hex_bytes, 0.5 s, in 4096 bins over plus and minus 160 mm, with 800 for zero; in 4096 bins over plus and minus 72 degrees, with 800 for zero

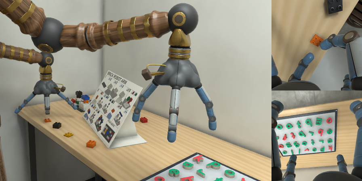R 123 271 727, 0 100 0, 17 0 98, 195, tips 0 -110 179, 109 0 179, 0 109 179, -109 0 179. L -444 491 1344, 0 100 0, 35 0 -94, 29, tips 0 25 162, 146 0 157, 0 -24 163, -146 0 157. Base. Camera 540, 1 25 97, 100 -5 0

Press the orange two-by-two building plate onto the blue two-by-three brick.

7FE7FC8018008008000008008008008008008008008008008008008007FF80495B800800800D97800800800800800800800800800800800800800800800
